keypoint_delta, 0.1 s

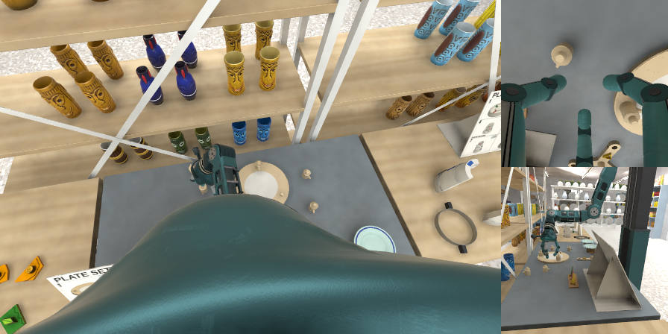R -154 837 345, 1 100 0, 100 -1 -4, 51, tips 0 -34 152, 29 17 152, -29 17 152. Base. Camera 934, 0 89 45, 100 0 0

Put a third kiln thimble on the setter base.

R471503507495500483501501518t500500500i500500500m500500500
